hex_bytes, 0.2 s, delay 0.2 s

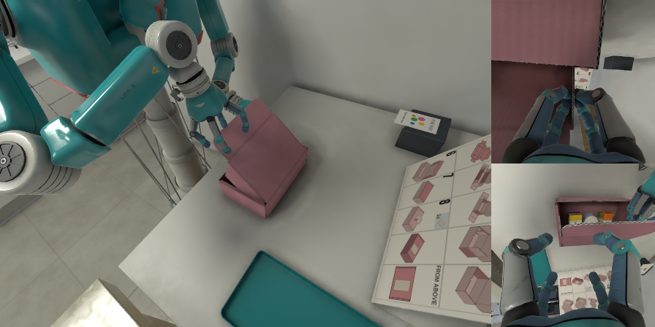R -87 359 391, 25 97 -4, 96 -24 17, 81, tips 0 -47 123, 47 0 123, 0 47 123, -47 0 123. L 31 485 550, 80 29 -53, 18 73 66, 1, tips 0 7 122, 7 0 122, 0 -7 123, -7 0 122. Base. Camera 605, -8 76 64, 99 11 0

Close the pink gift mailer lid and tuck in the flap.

8DC90386D8CD7DF7EC552800800800800800800800800800800800800800800800800800800FFF800800800800800800800800800800800800800800800
